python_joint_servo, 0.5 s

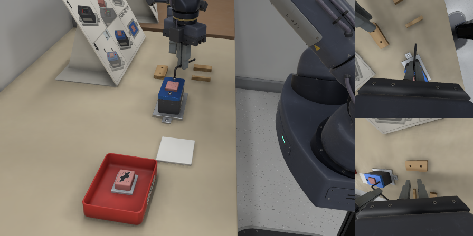R joints 24 35 4 88 3 58 -22, 489 -300 77, 0 42 -91, 0 -91 -42, 18. L joints -34 63 17 70 -31 67 -61, 443 -161 96, -3 -1 -100, -85 53 2, 4. Torso joints 537. Base. Camera 376 770 521, 6 -84 -54, -99 -12 6
right.servo_j([0.419, 0.614, 0.071, 1.535, 0.050, 1.020, -0.389])
right.gripper.move(0.018)
left.servo_j([-0.592, 1.097, 0.304, 1.218, -0.540, 1.178, -1.058])
left.gripper.move(0.004)
torso.move(0.537)
base.move(0.000, 0.000, 0.000)

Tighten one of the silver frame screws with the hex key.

left.servo_j([-0.582, 1.092, 0.331, 1.236, -0.563, 1.184, -1.168])
left.gripper.move(0.000)
